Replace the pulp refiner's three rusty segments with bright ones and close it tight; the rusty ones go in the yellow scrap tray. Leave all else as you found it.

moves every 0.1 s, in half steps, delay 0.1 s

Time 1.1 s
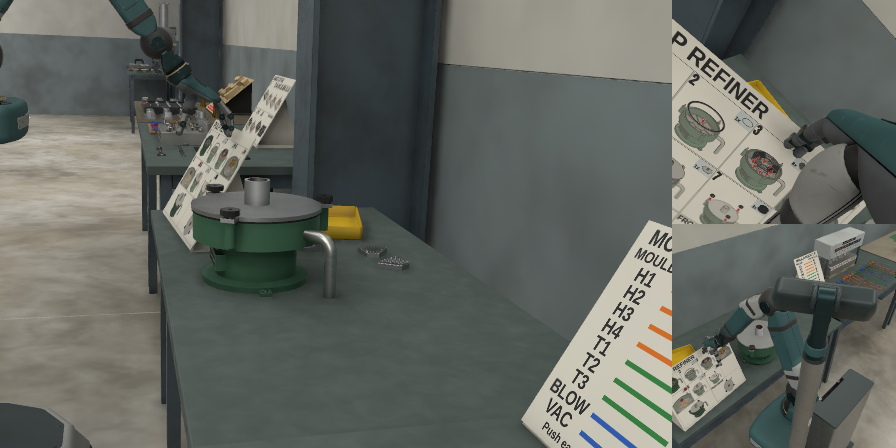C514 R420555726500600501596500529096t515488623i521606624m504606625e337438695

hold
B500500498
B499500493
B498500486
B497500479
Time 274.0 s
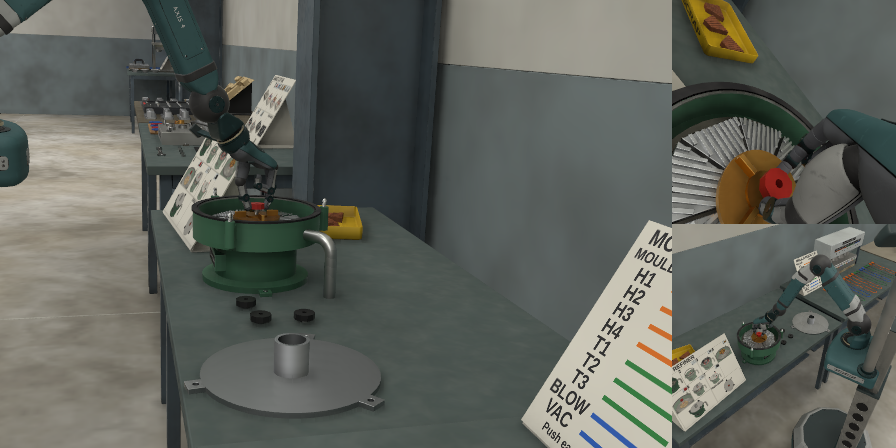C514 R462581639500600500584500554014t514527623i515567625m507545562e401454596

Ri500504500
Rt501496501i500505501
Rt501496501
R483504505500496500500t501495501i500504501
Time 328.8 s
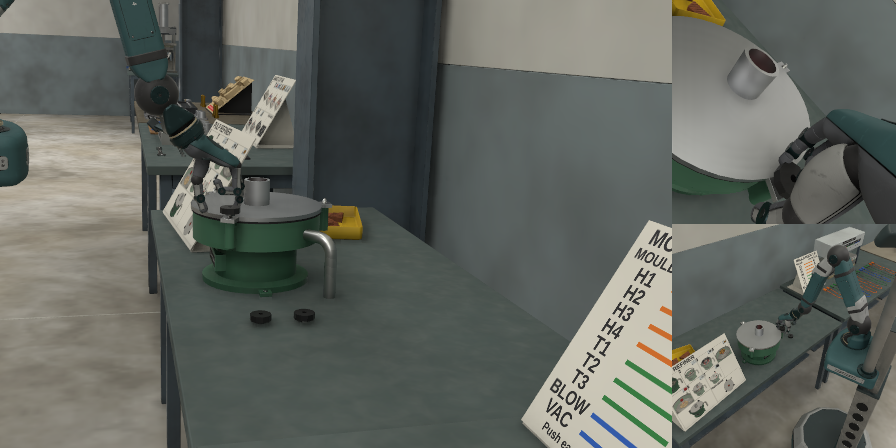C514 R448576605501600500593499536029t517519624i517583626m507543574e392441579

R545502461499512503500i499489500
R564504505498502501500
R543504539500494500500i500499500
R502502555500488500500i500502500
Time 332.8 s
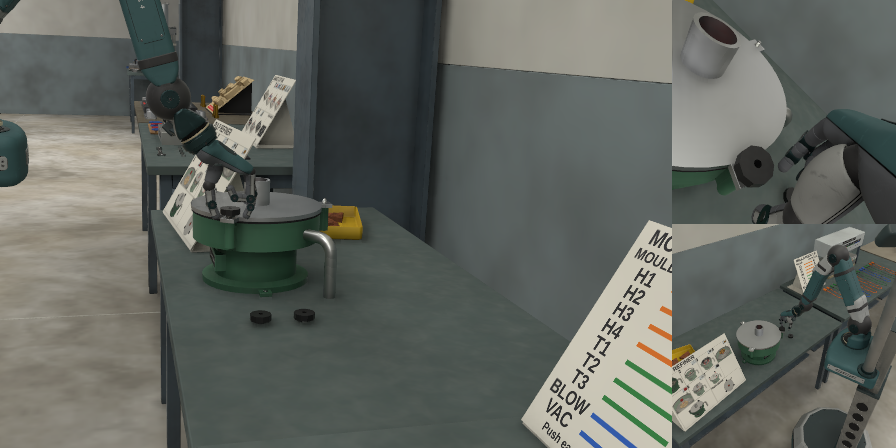C514 R457577598500600500596500528025t516518624i515573625m507543574e397444577

R480494559499484498500
R470494561501484497500i500501500
R450494532502490499500t510509501
R434496490t507510501
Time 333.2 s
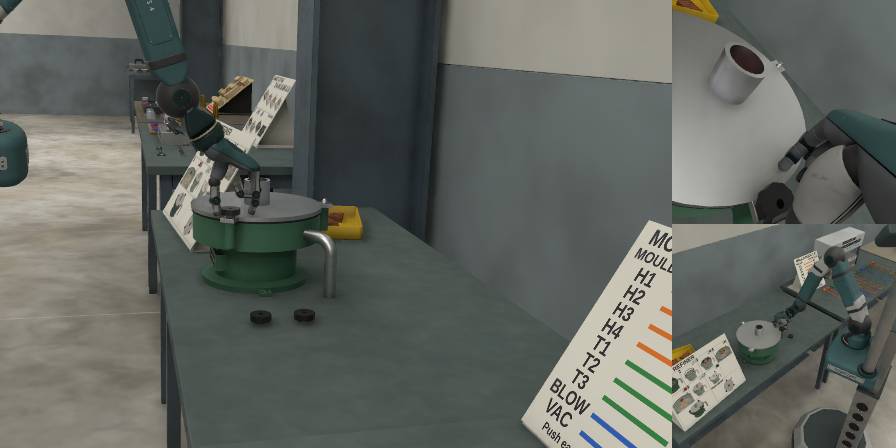C514 R455577609500600499592500538034t512511624i515575626m507543574e396444581

R455498457500506500500t501503500
R497502448500514500500t499500500
R522506440501518502500
R530504433501520502500i498491500
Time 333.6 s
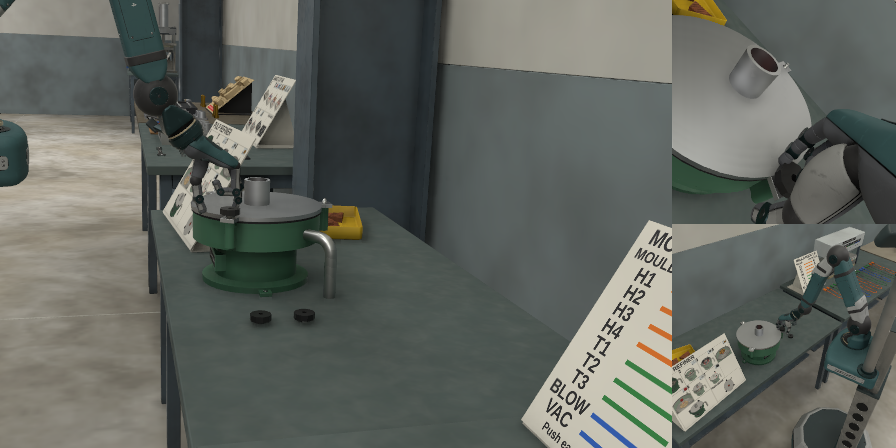C514 R447576605501600500593499536029t517519625i517584626m507543574e393442579

R549500460t499499500i498487499
R569498507498502501500i500491499
R548502541498492501500i500499500
R507502555500486500500i500502501
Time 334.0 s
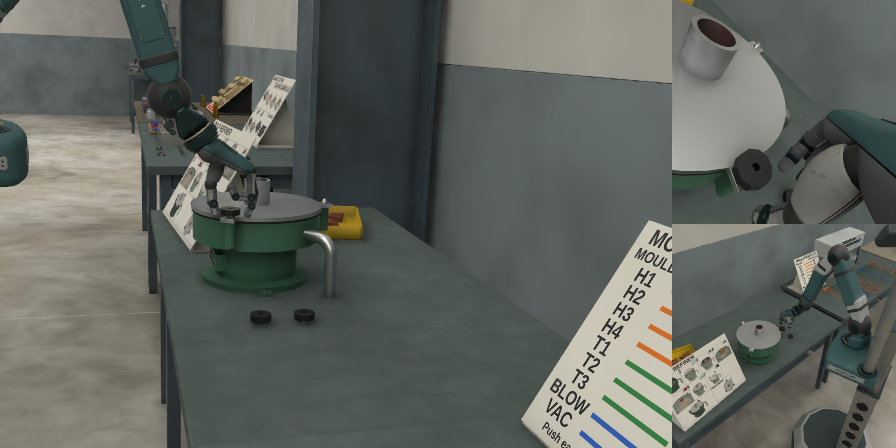C514 R457577599500600500596500528025t515518625i515573625m507543574e397443577

R479500562502484499500i500502500
R470500561502486499500t510504501i500501500
R452500532502490499500t513511501
R435502489t508512499
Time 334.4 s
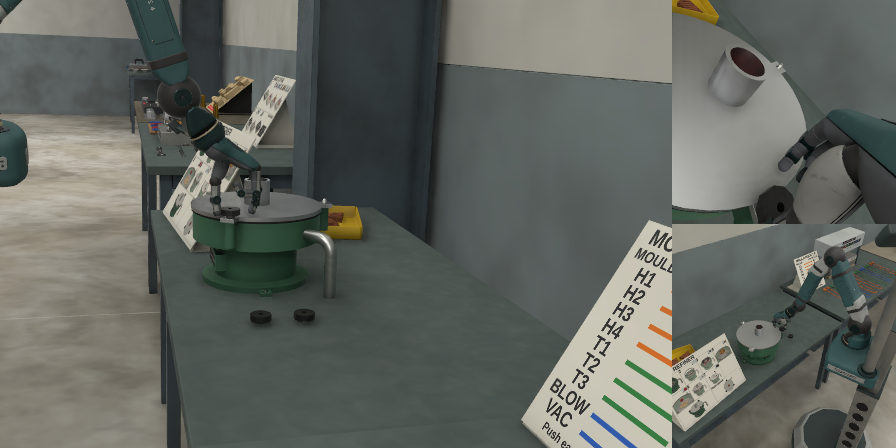C514 R455577610500600500592500538035t511510625i515575625m507543574e396444582

R454502454502506499500t501504499
R494502442500514500500t498499500
R519502439501518502500
R521502432501518502500i498491499
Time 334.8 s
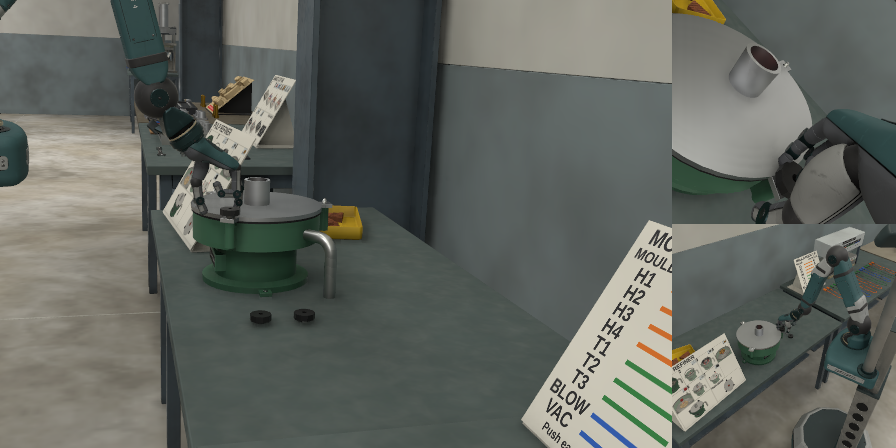C514 R448577605501600500593499536029t517520624i517584626m507543574e393442580

R509500447501512502500i499487499
Ri500490499
Ri500499500
R503500497500500500500i500502501
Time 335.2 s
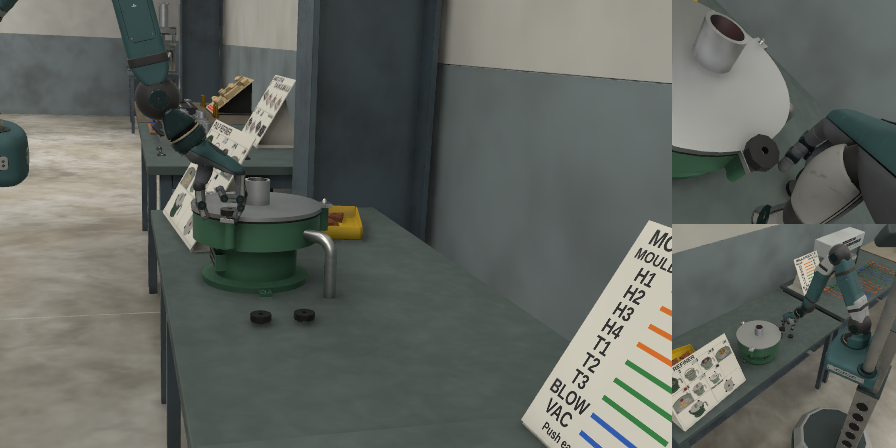C514 R450577596500600500596500527026t516518625i515573625m507543574e394442576

hold
hold
R537500513i500501500
R567498528500498500500
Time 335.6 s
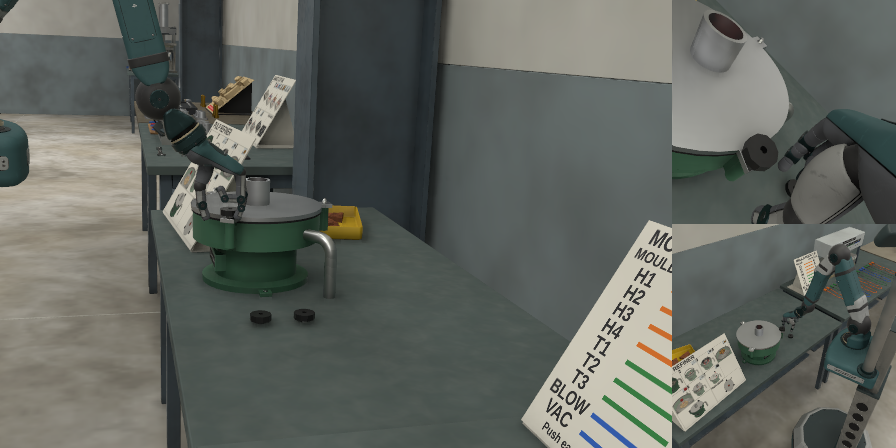C514 R450577595500600500596500527027t516518625i515575626m507543574e394442576

R548498546500492500500
R506498558500486500500
R478496564500482500500
R468496562500484500500t509504500
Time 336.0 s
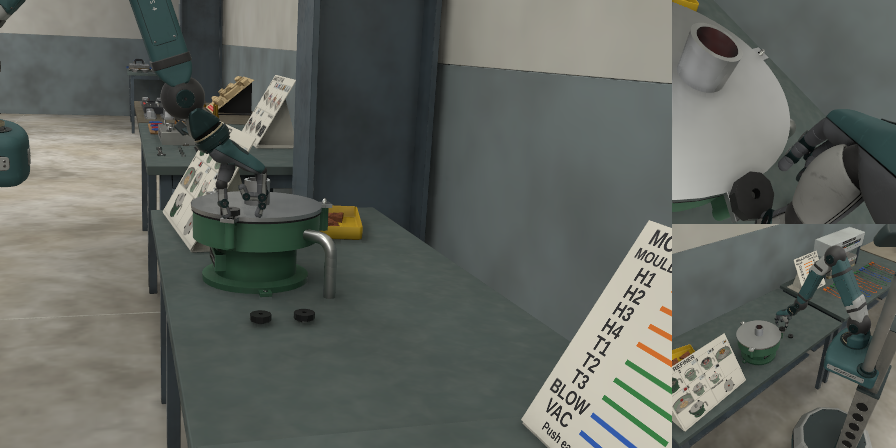C514 R459577603500600500595501532031t507514624i515576626m507543574e397444579

R452496532502490499500t513511500
R435500489502498499500t508512500
R455500455502506499500t501504500
R495500442500514500500t498500500
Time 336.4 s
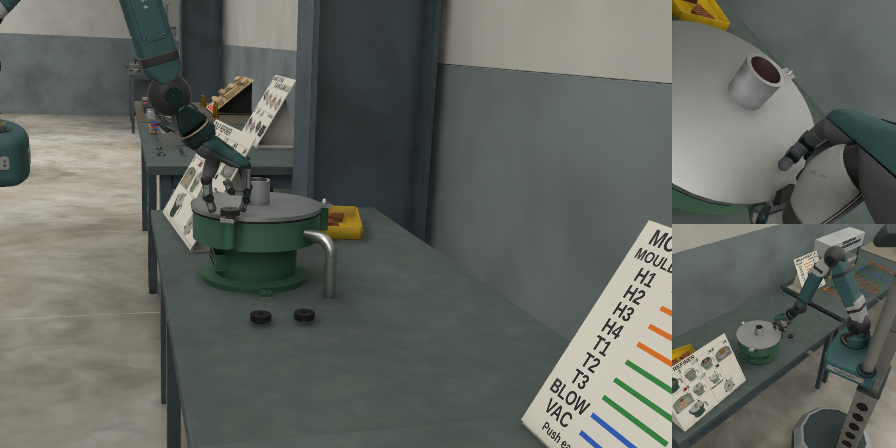C514 R449577609500600500592500540026t517519624i515576626m507543574e393442581

R518502437501518502500t497498500
R528502433501518502500i498490499
R546500465i499487499
R565500511
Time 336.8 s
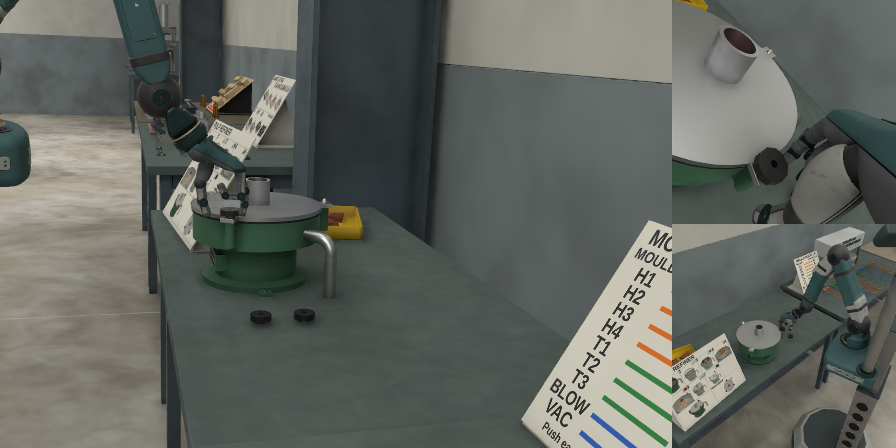C514 R451577598500600500596500530028t515518624i515580626m507543574e394442577

R544502541498494501500i500499500
R503502552500486500500i500502500
R480500557499484498500t502501500
R472500560501484497500t509504500
